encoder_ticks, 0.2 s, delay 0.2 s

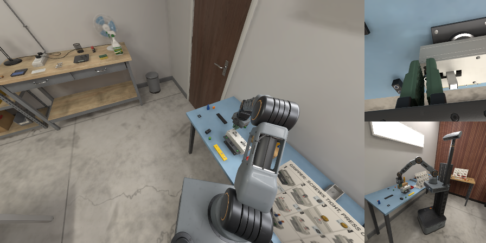R joints 12 48 86 0 46 44, 572 -111 946, 0 0 -100, -83 -56 0, 8. Torso joints 594. Base. Camera 16 179 1617, 63 10 -77, 16 -99 0
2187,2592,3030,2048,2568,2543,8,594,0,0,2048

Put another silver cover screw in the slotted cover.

2183,2610,3015,2033,2576,2558,0,594,0,0,2048
